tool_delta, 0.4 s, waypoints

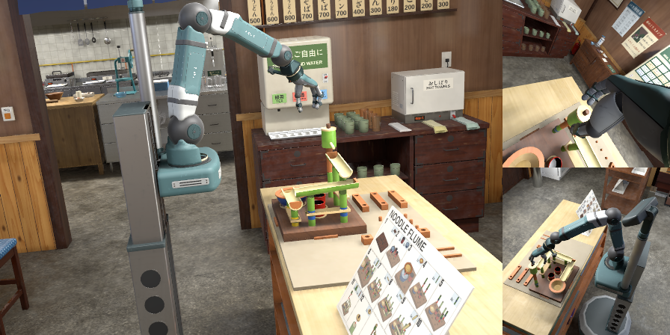R 183 337 1979, 0 100 7, 86 -3 51, 54, tips 15 13 125, 24 82 126, 6 82 126. Base. Camera 736, -2 27 96, 100 8 0

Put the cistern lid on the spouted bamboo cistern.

R539451500504494481542t501477499i500523499m500525500 B500500499
